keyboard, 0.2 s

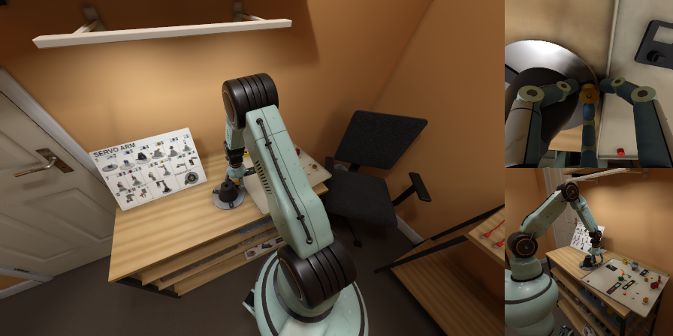R -78 719 538, 0 100 1, 100 0 4, 34, tips 0 -25 146, 21 13 146, -22 12 146. Base. Head -48 48. Camera 1553, 0 74 67, 100 0 0

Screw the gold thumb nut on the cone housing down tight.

> x8 thumb 0 5 0 index -4 -2 0 middle 4 -2 0
